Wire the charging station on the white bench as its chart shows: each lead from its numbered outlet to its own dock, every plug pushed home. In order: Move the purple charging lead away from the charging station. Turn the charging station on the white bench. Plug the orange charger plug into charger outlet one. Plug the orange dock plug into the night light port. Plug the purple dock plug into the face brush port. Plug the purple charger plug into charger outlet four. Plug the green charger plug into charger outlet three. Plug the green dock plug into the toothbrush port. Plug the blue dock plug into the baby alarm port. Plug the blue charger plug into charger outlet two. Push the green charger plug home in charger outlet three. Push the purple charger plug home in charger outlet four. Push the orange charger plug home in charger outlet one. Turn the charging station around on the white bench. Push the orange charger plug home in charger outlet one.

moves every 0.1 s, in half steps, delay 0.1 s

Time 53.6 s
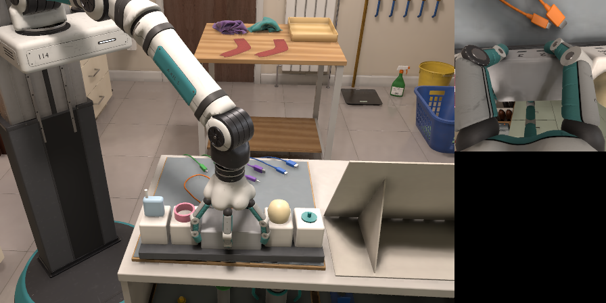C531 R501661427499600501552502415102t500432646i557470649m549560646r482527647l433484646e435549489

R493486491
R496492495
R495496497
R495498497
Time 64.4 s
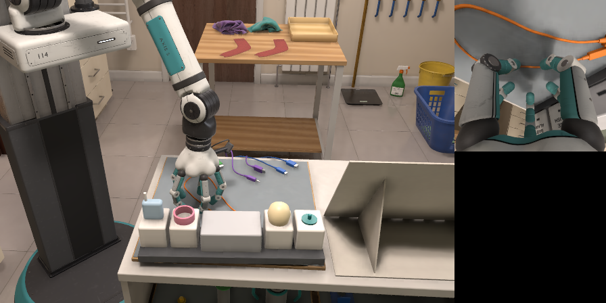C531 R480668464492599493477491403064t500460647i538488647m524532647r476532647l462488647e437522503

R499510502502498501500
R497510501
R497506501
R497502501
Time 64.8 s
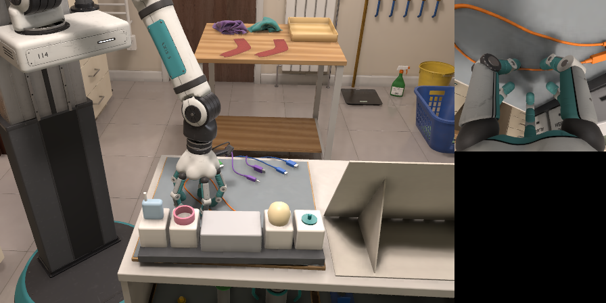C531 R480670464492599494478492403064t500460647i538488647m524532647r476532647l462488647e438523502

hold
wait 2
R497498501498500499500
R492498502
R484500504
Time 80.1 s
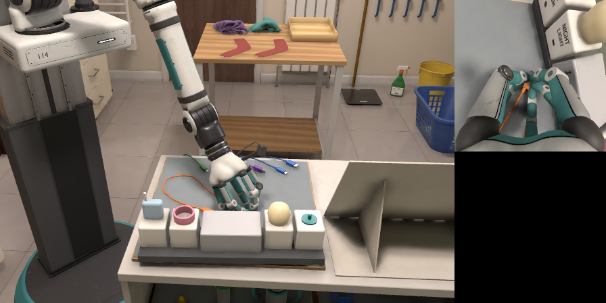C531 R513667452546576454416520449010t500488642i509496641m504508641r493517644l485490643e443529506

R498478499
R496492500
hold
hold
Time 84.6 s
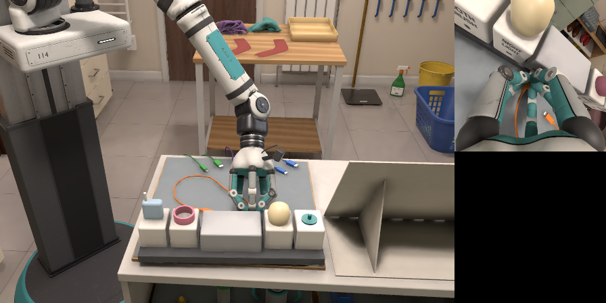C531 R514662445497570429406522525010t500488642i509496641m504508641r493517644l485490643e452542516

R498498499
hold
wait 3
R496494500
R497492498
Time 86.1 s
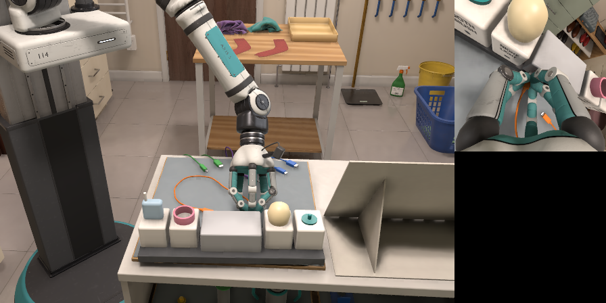C531 R514660444497571429406522525010t500488642i509496641m504508641r493517644l485490643e451541516

hold
hold
R497498498
R496498495
R495498492
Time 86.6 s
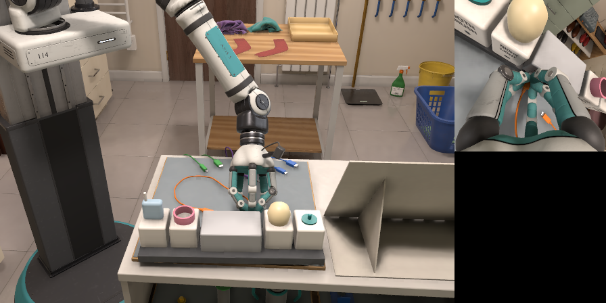C531 R514660444497571429406522525010t500488642i509496641m504508641r493517644l485490643e451541516

hold
Rl505507497
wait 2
Ri495502497m498496497r502490495l506507496
R497500498493500500500t500510494i486505490m492487490r508481488l516511489
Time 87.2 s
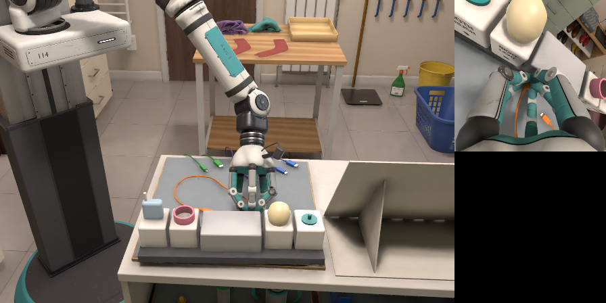C531 R514660444497571429406522525010t500488642i509496641m504508641r493517644l485490643e451541516

R496502500481500500500t500518487i476508479m487479479r514473477l526515478
R496504500474500501500m487480480
R496504500472500500500
R497502498472500500500t500514490m492485487l523516480
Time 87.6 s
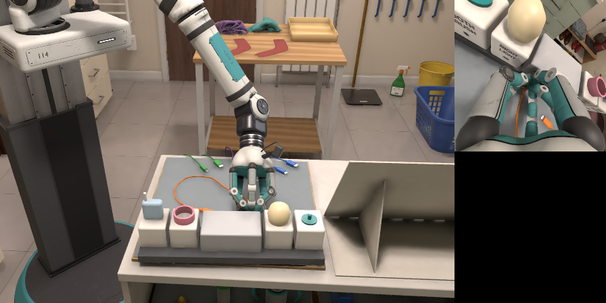C531 R514660444497560420406524522002t500492640i508499640m498502635r497516642l489490641e453544518

R497502498474500501500t500514490i478505481
R496502500481500500500t500514490i479503483m501493498r509479483l523514480
Rt500513491i479503484m503497504r511483485l523511481
Rt500488508i510491509m519520523r492510509l491498506
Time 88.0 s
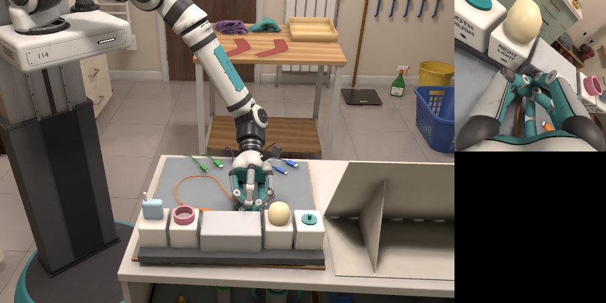C531 R513661443497547412405527518001t500495638i506503638m489492624r496506638l490496640e455551520

Rt500491508i507492509m517518523r494507509l494498507
Rt500493506i505493507m516516521r495506507l496499505
Rt500502502i500498503r499501503l502499502
Rt500505500i496501500m502501503r502497500l505501500
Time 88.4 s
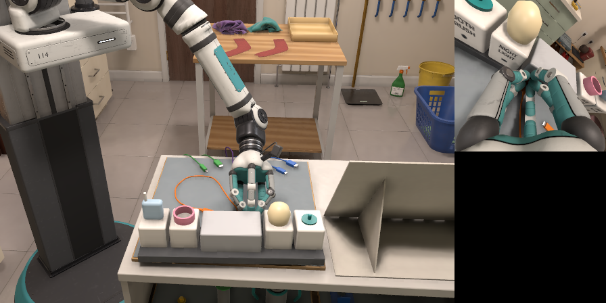C531 R513661444497547412405527518008t500486646i513495647m504506644r491513646l483495647e455552520

Rt500505501i495502500m498497503r502497501l505502500
Rt500506500i494502499r502496500l502501499
Rt500506500i492503500m497496502r503496500l500500499
R497498501t500505499i491503500l502501499
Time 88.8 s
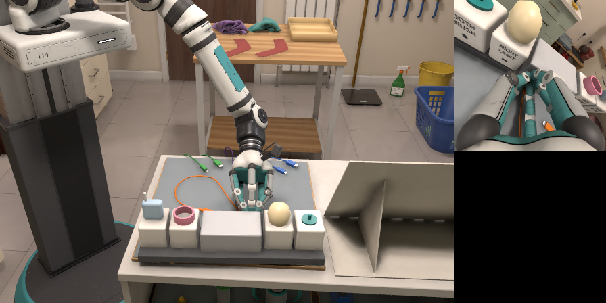C531 R513661444497547412405527518004t500490648i512496649m504506649r492511647l486495648e455552520

R497496505t500496498i500500497m503504496r501500499l503501499
R498494511t500494499i502499496m504505497r500501499l502501500
R499492518507500500500t500499499i499500496m504504498r502499499l504501500
R498490522519500500500t500497500i501500498m503504499r500501500l500500499
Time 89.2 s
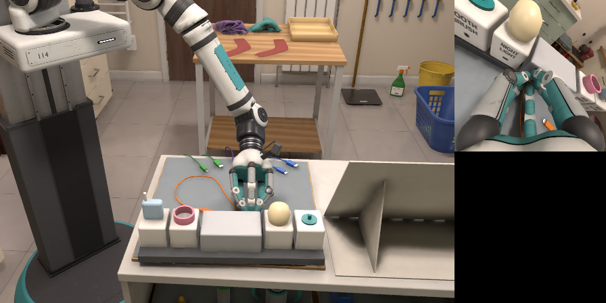C531 R513661445497548412405527518008t500488647i513496648m506509648r492511647l487496647e455551521

R497488521529500499500t500495499i504499499m504504499r498504499l496499499
R498488520531500500500t500491499i508497499m505506498r495507499l492497499
R498488520531500500500t500489500i510497500m506509500r494509500l490497501
R499488521532500498500t500489500i512496500m507510500r493510500l489496500
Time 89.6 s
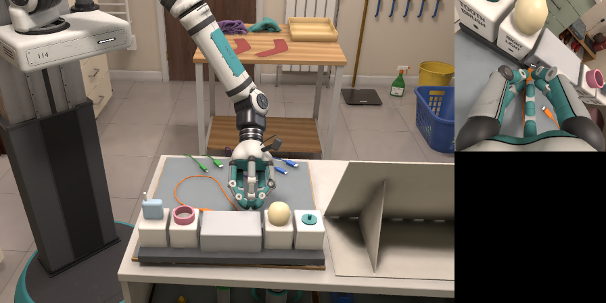C531 R514659450497564423405523523019t500481646i517495646m510514646r490514646l483495646e453542521

R498488515524500498500t500489500i512496500m507510500r493510500l488496500
R496492507t500491500i510497500m506508500r494508500l490497500
hold
hold
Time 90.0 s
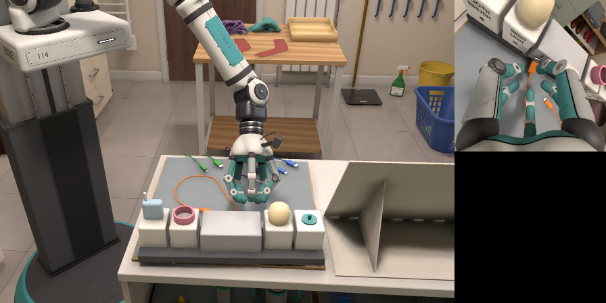C531 R514658453498574433406521526045t500469646i529491646m518524646r482525646l471490646e451535520

hold
hold
R493502503504494500500t500502500i498500500m499498500r501498500l502501500
R487504506509488501500t500505500i496501500m497496500r503496500l505502500
R481506512513482501500i496501500m497496500
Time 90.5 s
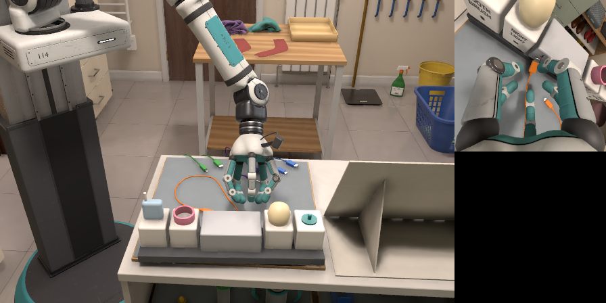C531 R514658453499575434405520524048t500468647i531490646m519526647r481526647l469490647e451535519

R479510516515476502500t500505500i496502500m497496500r503496500l505501500
R477512514517474503500t500505500i496502500m497496500r503496500l505501500
R477512514517476503500t500505500i496501500m497496500r503496500l505501500
R481510512518476501500t500505500i495501500m497496500r503496500l505502500
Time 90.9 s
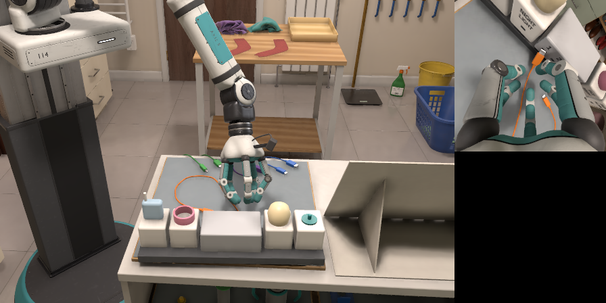C531 R510661456507581442402516511037t500474647i526492647m516521647r484522647l475492647e448529517

R482510510516478500500t500505500i495501500m497496500r503496500l505502500
R483508509513482501500t500505500i495502500m497496500r503496500l505502500
R488508509509486501500t500505500i495502500m497495500r503496500l506502500
R492512505t500505500i495502500m497495500r503496500l506502500
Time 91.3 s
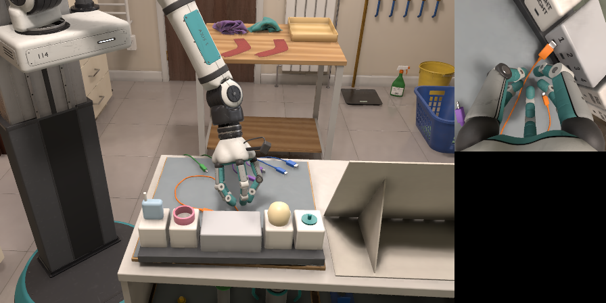C531 R507664459515587454401515496025t500480647i521493647m512517647r488517647l480494647e445525514

R496516500502498501500t500505500i495502500m497495500r503495500l506502500
Rt500505500i495502500m496495500r503495500l506502500
R497502501t500505500i495502500m496495500r503495500l506502500
Rt500505500i495501500m496495499r504495499l506502499
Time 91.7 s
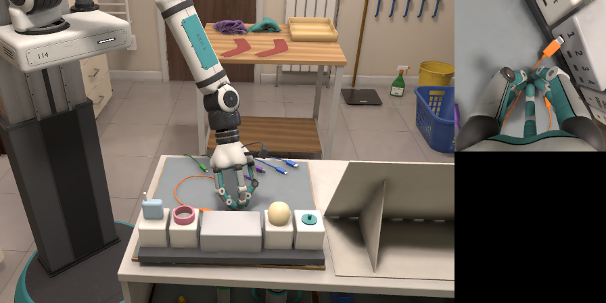C531 R506667460516588456401514493013t500486647i516495647m509512647r491512647l487496647e445527513

R497498501t500505499i494501499m496495499r504495499l508502500
Rt500506499i494502499m495494501r504495499l508502501
R495504501t500506499i494502499m495494501r505494501
R493510503t500507499i493503500r505493500
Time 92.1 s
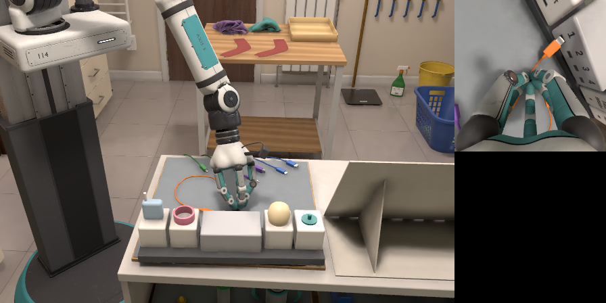C531 R506667460516588456401514493006t500489648i512496648m506508649r493510648l490497650e445527513

R493512503i491503500r505493499
R495508501t500507496i491503495m493490495r508489495l512504494
R495506501t500512494i485505490m488484491r511484492l519506491
R496506500t500516490i480506485m484479486r515479487l524508486
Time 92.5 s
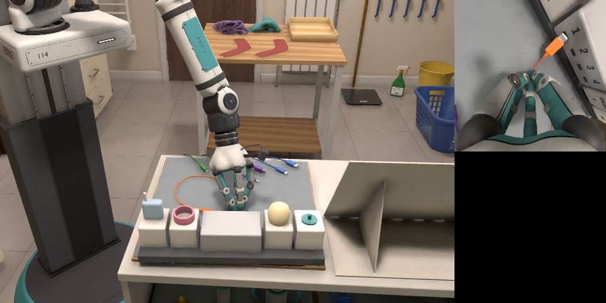C531 R506669460516588456401514493004t500490649i511497651m506508652r494509651l491497651e446528513

Ri480507486r514479487l525508486
hold
Rr514480487
hold
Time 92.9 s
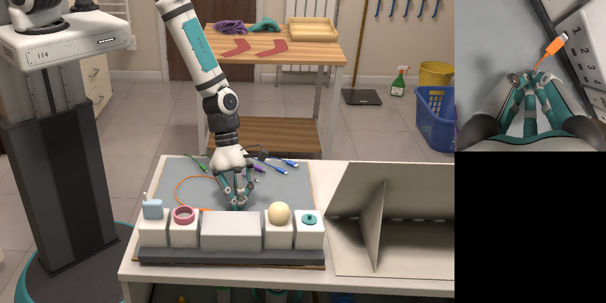C531 R506669460516588456401514493000t500491648i510496649m506505651r496507651l493497651e446528513

R496502500
R495500504
R492500509
R490500520
R488500528
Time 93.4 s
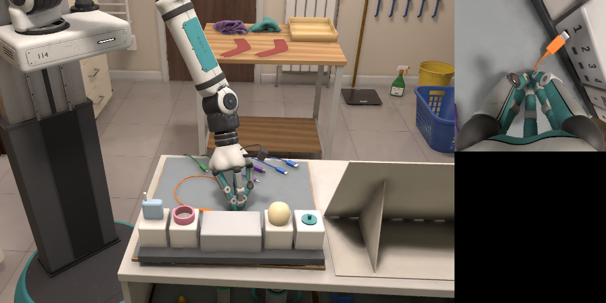C531 R505669461516588456401514493000t500491648i510495649m506505651r496507651l493497651e446528513

R487500530
R486500531
R487500534
R488500532
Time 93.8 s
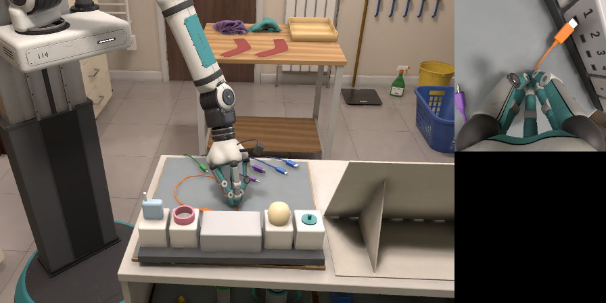C531 R504669468516588456401514493000t500491648i510495649m506505651r496507651l493497651e446526516

R489500526
R490500520
R492500514
hold
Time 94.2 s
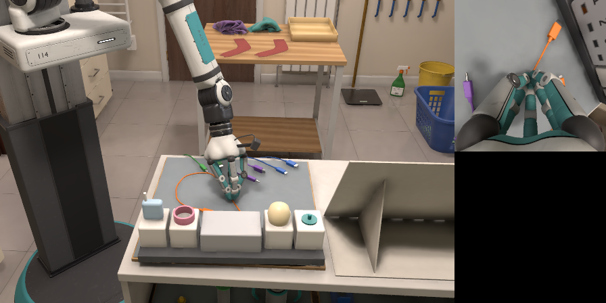C531 R502669473516588456401514493000t500491648i510495649m506505651r496507651l493497651e447524519

R496500502
hold
hold
R499492497498500499500t500513493i484507490m486485490r511483490l519507490
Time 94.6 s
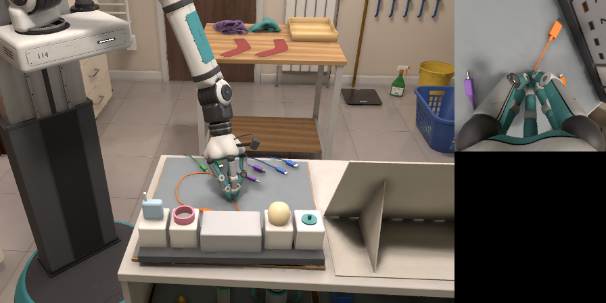C531 R502669473516588456401514493000t500491648i510495649m506505651r496507651l493497651e447524519

R501486491497498498500i483507489m486484489l520507489
R508480470493496496500t500509494i487505491m489489492r508487492l515505492
R516478449489496496500t500506497i492504495m494495495r504493495l508503495
R529478429484494493500t500500498i499502497m501505498r497503498l497499498
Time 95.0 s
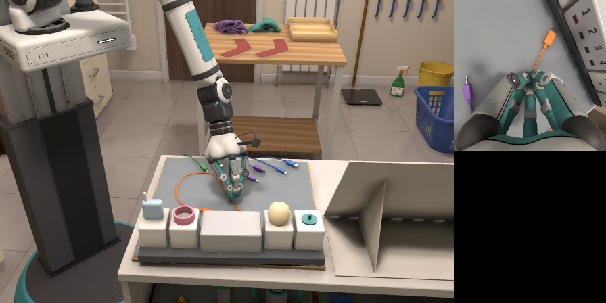C531 R504666469518586453402516491001t500490649i510495649m506505650r496507651l492497651e446523518

R535480418482492491500t500503498i496503498m498501496r500499496l501501496
R533486422482494491500t500499498i499501498m500502496r499500495l499500496
R526494436485494494500t500496498i502500498m502503497r498502496l497499496
R516498458491496495500t500493499i505499498m504506498r496505497l494498497
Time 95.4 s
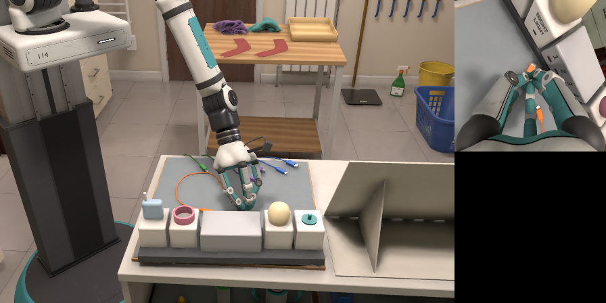C531 R511663452525579443403519484006t500489647i512496648m507509648r493510648l489497649e446527513

R506502478495498497500t500494500r497504499
R501508491l496498500
R498514496
R497514498
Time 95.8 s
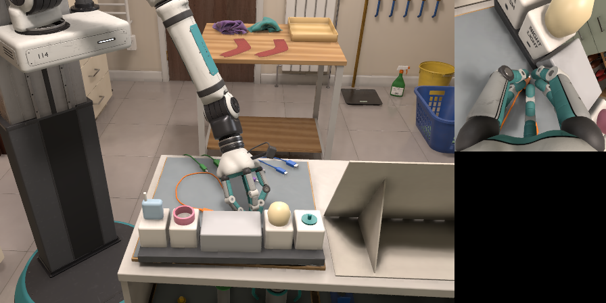C531 R513665447527577441404520482018t500483647i516495646m510514646r490514646l484495646e446531511

R497508501
R497504501
R497500501
hold
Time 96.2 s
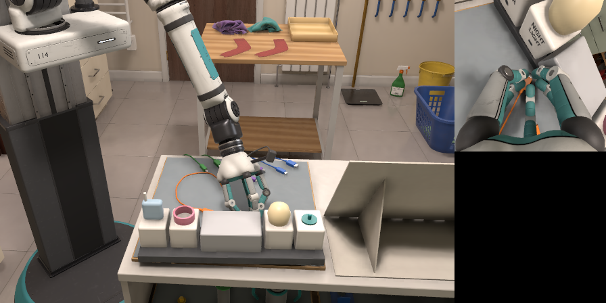C531 R513667447527576441404520482018t500483647i517495647m511514646r490514646l484494646e447533510

hold
Rr499501500
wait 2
R497500501500502500500
Rr498501501
hold
R494500506
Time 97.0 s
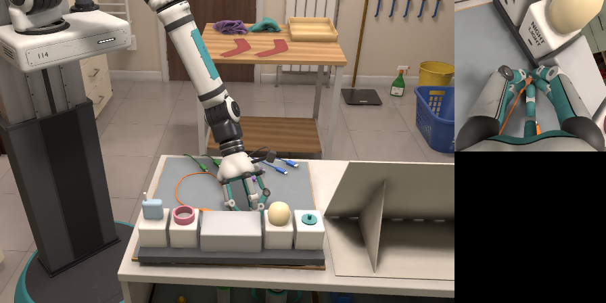C531 R513667447526576441404520483018t500483647i517495647m511514646r491514646l484494646e447534510

R491500511l499500501
R490498517r497501502l498501501
R488498521
R487500522
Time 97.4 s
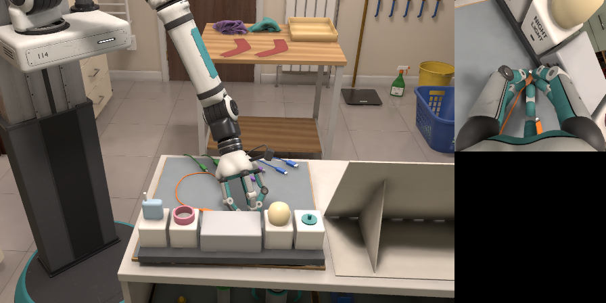C531 R512667450526576441404520483018t500483647i517495647m511514646r490514646l484494646e447533511

R488500521
R494496515500500500500r501500500
R494496510r501500499l500499500
hold
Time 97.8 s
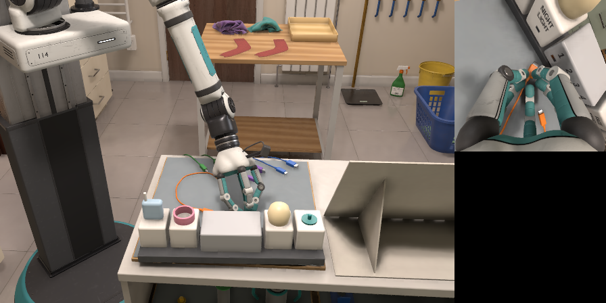C531 R511667454526577441403520483020t500483647i517495647m511514646r489515648l483495647e447531513

hold
hold
R502486485498498499500t500497500i503499500m502503500r499502500l497499500
R508474470497496498500t500493500i507498500m504505500r497505500l494498500
R507486472t500491500i509497500m505507500r495507500l492498500
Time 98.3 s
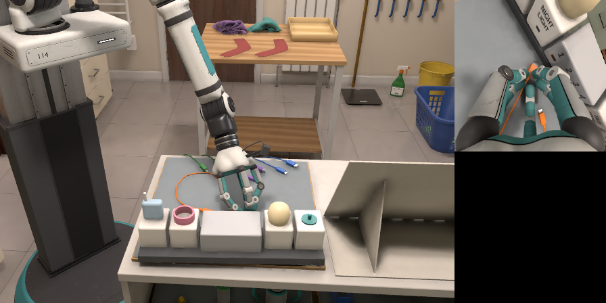C531 R511666453527576441404520482020t500482647i517495646m511514646r489515647l482494647e447530513

R503506483500498500500
R502516489l496499500
R502514492t500501500i499500500m499500500r500499500l501500500
R499510497m499499500r501499500
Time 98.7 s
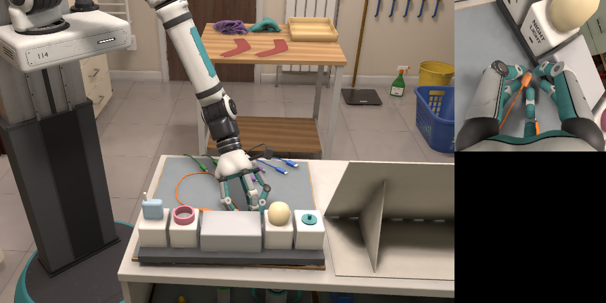C531 R513666448528576441404520480036t500474647i525492646m516521646r485521647l475492647e446532511

R497506501t500502500i499500500r500499500l501500500
R495504504t500505500i497501500m498497500r499500500
R492504505t500505500i496501500m497496500
R492504505t500505500l499501500
